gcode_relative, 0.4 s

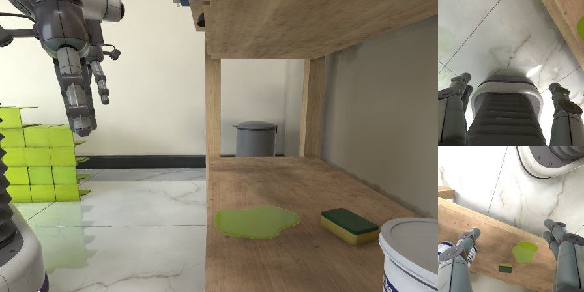R 269 -327 246, 7 -10 -99, 33 94 -8, 108, tips 0 -62 148, 12 63 148, -12 63 148. L 408 -9 276, 0 0 -100, 0 -100 0, 126, tips 0 75 145, 12 -74 147, -12 -74 147. Camera 139 -709 278, 72 67 -18, 69 -73 0

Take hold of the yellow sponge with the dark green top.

T1 G91 G1 X15.6 Y-6.6 Z-6.3 A-3.3 B-4.2 C-15.4 S119.3
T1 M100 (thumb) 0.0 -1.4 -1.0
T1 M100 (index) 0.0 0.7 -1.6
T1 M100 (middle) 0.0 0.7 -1.6
T2 G91 G1 X0.4 Y49.5 Z-0.2
